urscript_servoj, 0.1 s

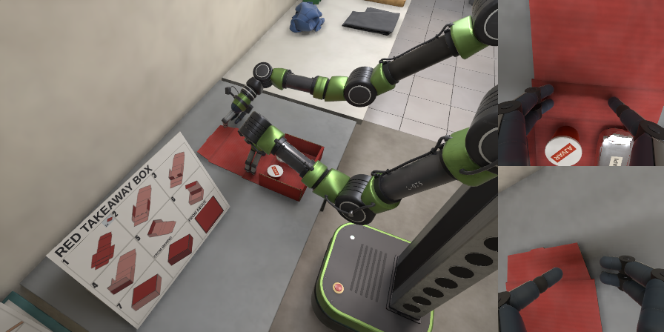R joints -3 37 53 57 -66 80, 770 -76 26, 39 22 -89, -9 -96 -28, 47, tips 0 -33 130, 12 32 130, -12 32 130. L joints -12 19 87 37 -93 103, 588 49 21, 10 2 -99, -5 -100 -2, 80, tips 0 49 146, 12 -48 147, -12 -48 146. Torso joints 564. Base. Camera 305 713 847, 28 -58 -76, -90 -43 0
servoj([-0.0472, 0.6383, 0.9202, 0.9933, -1.1564, 1.3883]) # right
rq_move(159) # right
set_thumb([0.000, -0.033, 0.130]) # right
set_index([0.012, 0.032, 0.130]) # right
set_middle([-0.012, 0.032, 0.130]) # right
servoj([-0.2113, 0.3362, 1.5181, 0.6505, -1.6153, 1.8049]) # left
rq_move(94) # left
set_thumb([0.000, 0.049, 0.146]) # left
set_index([0.012, -0.048, 0.147]) # left
set_middle([-0.012, -0.048, 0.146]) # left
set_torso([0.564])
set_base([0.000, 0.000, 0.0000])

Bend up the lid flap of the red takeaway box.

servoj([-0.0388, 0.6715, 0.8742, 0.9744, -1.3171, 1.3709]) # right
set_middle([-0.012, 0.031, 0.130]) # right
servoj([-0.2123, 0.3305, 1.4662, 0.6502, -1.5728, 1.7728]) # left
rq_move(92) # left
set_base([0.000, 0.000, 0.0003])
